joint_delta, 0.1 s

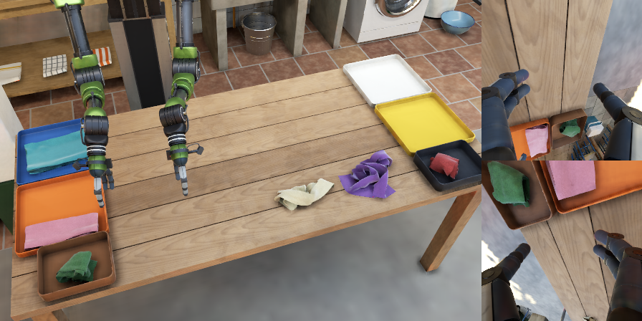R joints -10 26 80 -16 -47 -159, 754 -137 171, 34 0 -94, -94 10 -34, 92, tips 0 -55 146, 12 54 147, -12 54 147. L joints -10 26 81 -17 -49 -159, 755 133 181, 34 0 -94, 93 11 34, 92, tips 0 55 145, 12 -54 147, -12 -54 146. Torso joints 685. Base. Camera 1762 190 1393, -66 10 -74, 15 99 0

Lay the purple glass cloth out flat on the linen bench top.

R499500500499500501501t500500500i500500500m500500500 L501499501501501500501t500500500i500500500m500500500 B496555506
